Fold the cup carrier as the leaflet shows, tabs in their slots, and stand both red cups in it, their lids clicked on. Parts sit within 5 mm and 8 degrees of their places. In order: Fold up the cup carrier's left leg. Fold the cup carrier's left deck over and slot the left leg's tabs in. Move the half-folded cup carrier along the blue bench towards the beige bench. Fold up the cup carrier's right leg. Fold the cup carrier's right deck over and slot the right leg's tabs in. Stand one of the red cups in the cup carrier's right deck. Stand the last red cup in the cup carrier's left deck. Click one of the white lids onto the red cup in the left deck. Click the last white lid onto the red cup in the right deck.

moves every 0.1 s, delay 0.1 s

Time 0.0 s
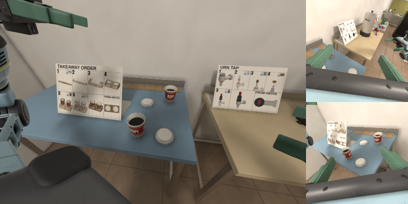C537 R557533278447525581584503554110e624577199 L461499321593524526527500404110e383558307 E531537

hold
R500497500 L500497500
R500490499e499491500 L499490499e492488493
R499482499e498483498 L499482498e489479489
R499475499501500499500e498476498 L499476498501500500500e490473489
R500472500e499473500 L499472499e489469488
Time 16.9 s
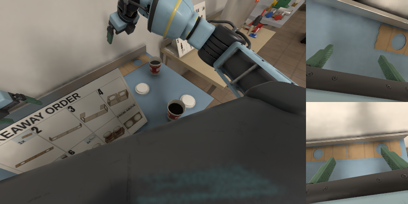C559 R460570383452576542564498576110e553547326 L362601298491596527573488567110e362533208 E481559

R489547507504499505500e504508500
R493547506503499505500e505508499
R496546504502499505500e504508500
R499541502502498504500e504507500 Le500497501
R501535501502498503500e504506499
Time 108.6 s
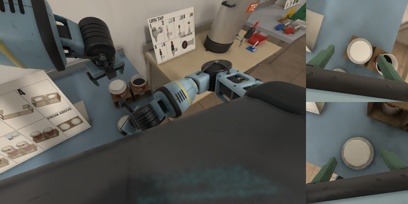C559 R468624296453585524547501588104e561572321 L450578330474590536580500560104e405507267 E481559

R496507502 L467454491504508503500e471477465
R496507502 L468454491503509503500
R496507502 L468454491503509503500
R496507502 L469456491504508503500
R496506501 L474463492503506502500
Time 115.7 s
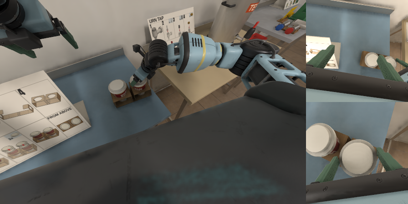C559 R481602349454585528551500586091e582555324 L427545323478584549591500542104e386496241 E481559

R498498500
R499497500
hold
R500497500
hold
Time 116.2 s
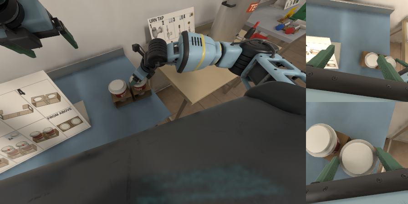C559 R481601348455585527551500586091e582555324 L427545323478584549591500542104e386496241 E481559

hold
R500501500500500500514
R500502500500500500513
hold
R501500499
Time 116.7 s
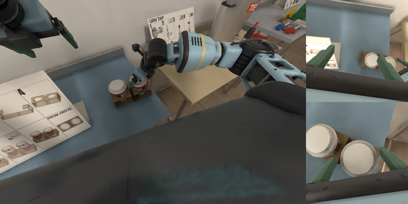C559 R480601348455585527551500586104e582555324 L427545323478584549591500542104e386496241 E481559

R504493497
R509485496
R514477493
R519473489
R529470483
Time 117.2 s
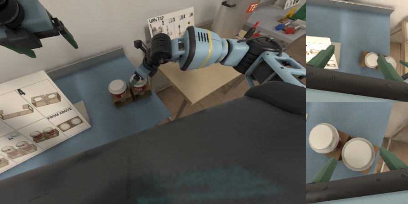C559 R485594346455585527551500586104e588550323 L427545323478584549591500542104e386496241 E481559

R537471479e538482488
R536475480
R528483483
R515493490
R505498498
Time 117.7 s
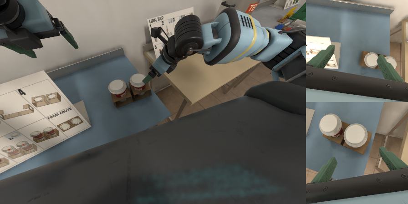C559 R502581336454585527551500586104e603544317 L427545323478584549591500542104e386496241 E481559

hold
hold
hold
hold
hold
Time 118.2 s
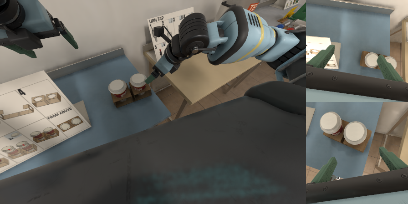C559 R502581336455585527551500586104e604544317 L427545323478584549591500542104e386496241 E481559

hold
hold
hold
hold
hold
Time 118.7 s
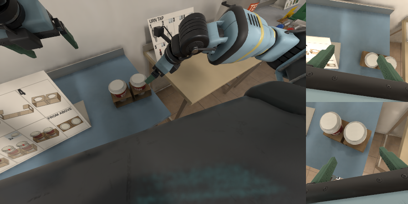C559 R502581336455585527551500586104e604544317 L427545323478584549591500542104e386496241 E481559

done
